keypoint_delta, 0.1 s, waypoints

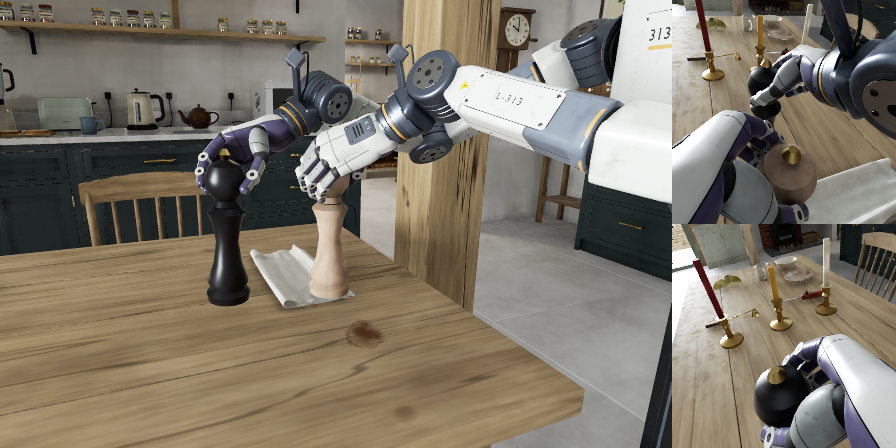R -162 126 667, -21 70 -68, -96 -3 26, 50, tips 14 16 124, 22 81 125, 4 80 125, -13 74 122, -28 76 109. L -8 127 706, -21 75 63, 95 0 32, 50, tips 14 -14 124, 21 -80 125, 4 -78 125, -12 -71 121, -28 -73 109. Base. Camera 365, 0 27 96, 100 0 0

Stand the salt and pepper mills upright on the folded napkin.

R513498581486499504513500496t505530492i499481497m501489498r500500500l500500500 L485499536481499495510499502t503469493i500521496m501512497r500500500l500500500 B500500500
